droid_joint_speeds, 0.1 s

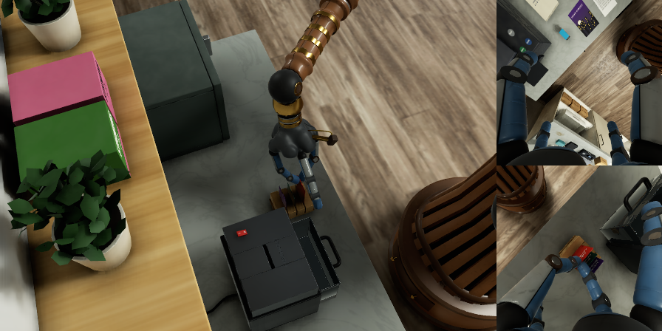R joints 50 63 -95 88 81 -70 37, 711 -169 120, 1 39 -92, 100 0 0, 0, tips 0 -8 178, 137 0 165, 0 8 178, -137 0 165. L joints -2 87 77 93 -87 -103 0, 576 669 435, 0 0 -100, 0 -100 0, 195, tips 0 110 179, 110 0 179, 0 -110 179, -110 0 179. Torso joints 530. Camera 994 434 1317, -12 -49 -86, -94 33 -6

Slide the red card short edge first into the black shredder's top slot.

[0.04, 0.26, 0.09, 0.26, 0.19, -0.13, 0.20, 1.00, 0.000, 0.000, 0.000, -0.024, 0.000, 0.012, 0.000, 0.000, 0.000, 0.024, 0.000, 0.012, 0.00, 0.00, 0.00, 0.00, 0.00, 0.00, 0.00, 0.00, 0.000, 0.000, 0.000, 0.000, 0.000, 0.000, 0.000, 0.000, 0.000, 0.000, 0.000, 0.000, 0.000]
